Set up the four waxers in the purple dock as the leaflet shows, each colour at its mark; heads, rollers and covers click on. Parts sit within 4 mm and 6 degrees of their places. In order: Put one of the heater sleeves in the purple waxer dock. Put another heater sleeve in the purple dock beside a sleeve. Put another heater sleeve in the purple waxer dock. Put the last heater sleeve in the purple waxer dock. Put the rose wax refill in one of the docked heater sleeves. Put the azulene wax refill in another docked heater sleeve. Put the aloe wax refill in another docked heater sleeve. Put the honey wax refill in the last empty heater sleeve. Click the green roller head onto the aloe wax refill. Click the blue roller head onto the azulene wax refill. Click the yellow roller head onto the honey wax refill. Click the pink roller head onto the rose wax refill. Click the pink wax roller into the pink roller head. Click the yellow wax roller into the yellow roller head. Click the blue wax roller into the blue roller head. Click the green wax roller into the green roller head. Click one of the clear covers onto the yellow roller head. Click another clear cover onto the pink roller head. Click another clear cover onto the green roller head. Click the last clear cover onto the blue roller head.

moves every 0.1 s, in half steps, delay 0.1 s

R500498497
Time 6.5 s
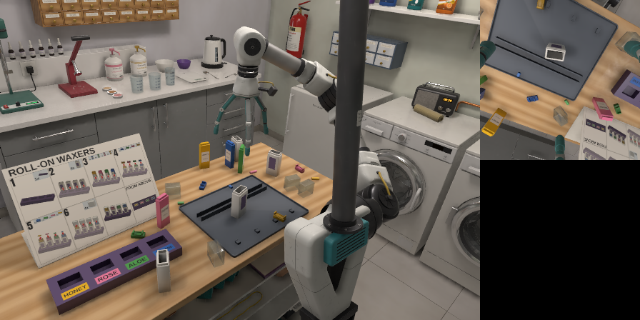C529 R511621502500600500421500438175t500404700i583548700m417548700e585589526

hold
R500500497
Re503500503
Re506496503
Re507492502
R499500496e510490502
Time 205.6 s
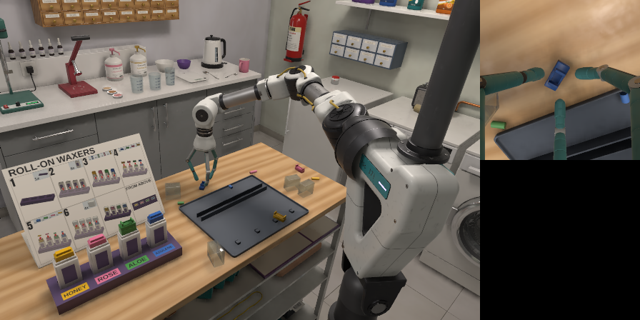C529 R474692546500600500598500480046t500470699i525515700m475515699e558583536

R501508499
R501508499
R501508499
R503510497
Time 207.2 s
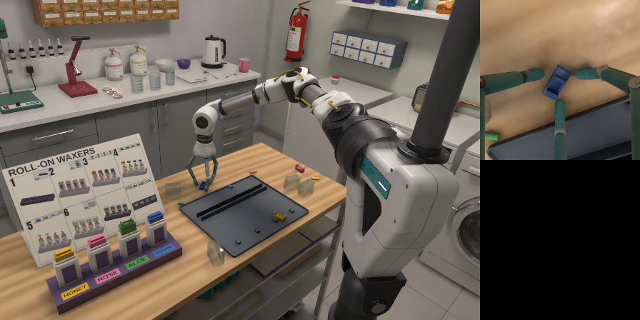C529 R474699546500600500598500480046t500470699i525515699m475515699e556585536

hold
Rt500503500i498498500m502499500
Rt500505500i496497500m504497500
hold
Rt500505500i496498500m504498500
Rt500505500i496498500m504498500
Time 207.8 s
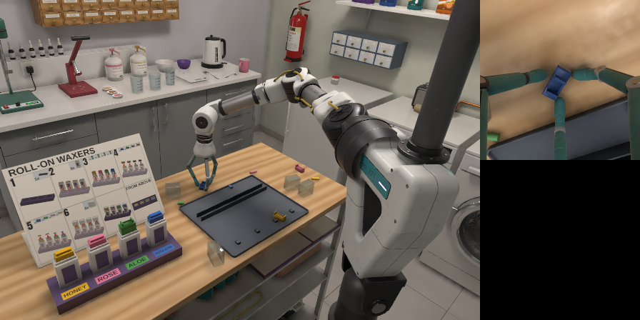C529 R474699546500600500598500480038t500475699i522513699m478513699e555586536

Rt500505500i496498500m504498500
Rt500505500i496498500m504498500
Rt500505500i496497500m504498500
Rt500499500i496497500m500499500
Ri496497500
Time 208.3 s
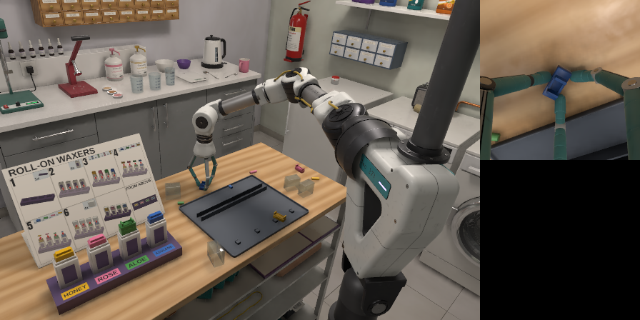C529 R474699546500600500598500480028t500481700i518511700m482511700e555586536

Rt500505499i496497499m505497499
R503498497t500511497i492495497m510494497
Rt500513497i489493496m513493496
Rm509492496
Rt500511497i493492497m507491497
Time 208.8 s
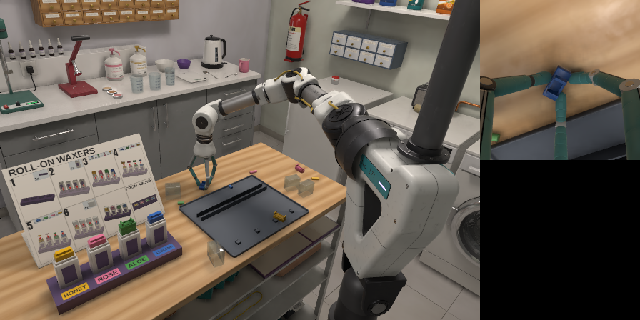C529 R474699546500600500598500480022t500482699i513510699m486510699e555586536

Ri495491497m503492498
hold
hold
Ri496490497m503492498
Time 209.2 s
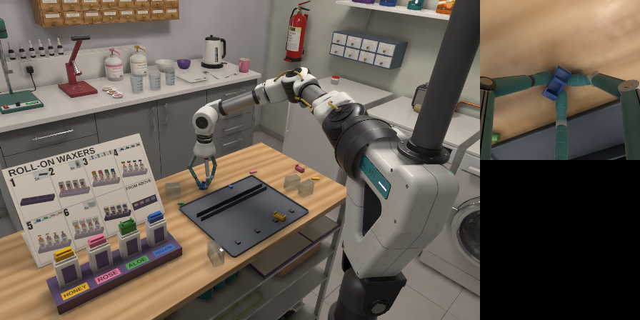C529 R474699546500600500598500480019t500482699i511510698m489509698e556586536

hold
hold
Ri497490498m501492499
hold
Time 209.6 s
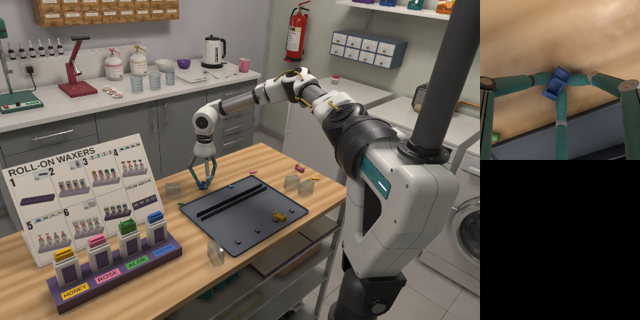C529 R474699546500600500598500480019t500481699i512509698m489509698e556586536

hold
R503476497
R503452494
R501422484t500512496i498490497m501491498
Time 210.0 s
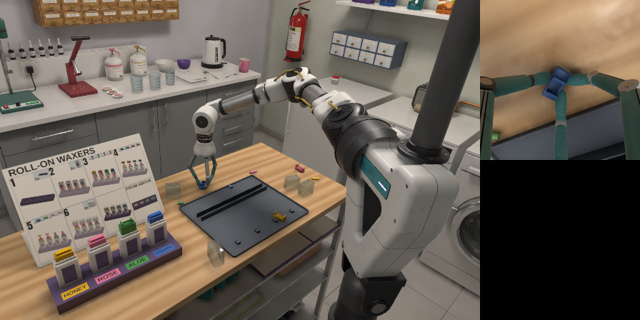C529 R474697546500600500598500480020t500481700i512509698m488509698e556585536

R501404469
R498394452
R497398435
R493404424500502497500e506500503
